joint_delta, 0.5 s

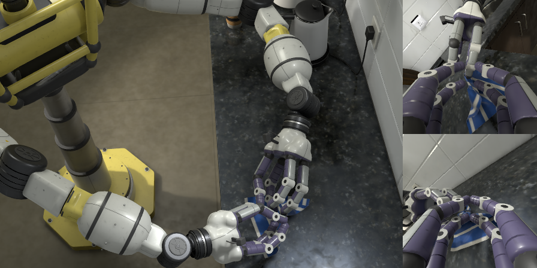R joints 94 -8 -138 37 -137 -40 23, 982 275 942, 23 92 -31, 72 -38 -59, 0, tips 30 -8 235, 29 10 235, -29 11 236, -29 -12 236. L joints 66 54 -69 82 130 -38 -12, 929 310 944, 49 -79 -37, -76 -18 -62, 24, tips 29 25 235, 29 -25 235, -29 -25 234, -29 25 234. Torso joints 588. Camera 1476 -252 2420, -50 30 -81, 60 80 -7

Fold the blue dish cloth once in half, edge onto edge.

Rt500524487i500465481m500462480r500538480 L499495502492500497497500t500500500i500500500m500500500r500499500
